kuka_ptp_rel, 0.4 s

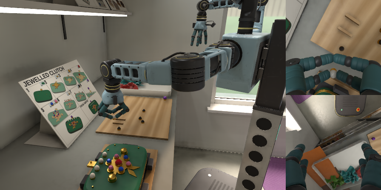R joints -1 140 24 115 -36 84 123, 365 -248 327, 0 0 -100, 0 100 0, 112, tips 19 -66 131, 19 66 131, -19 66 131, -19 -66 131. L joints 88 97 -95 103 -88 76 -116, 396 496 83, 13 -7 -99, -51 -86 -1, 0, tips 19 6 108, 19 -7 108, -19 -13 109, -19 13 109. Torso joints 631. Base. Camera -167 1001 476, 58 -73 -36, -78 -62 0

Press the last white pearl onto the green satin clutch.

R: PTP_REL {A1 0.05, A2 0.17, A3 0.28, A4 -0.65, A5 0.31, A6 0.63, A7 -0.20}
L: PTP_REL {A1 1.65, A2 6.96, A3 0.89, A4 -3.22, A5 1.75, A6 3.24, A7 -10.18}
SET_torso({t1 -4.1})
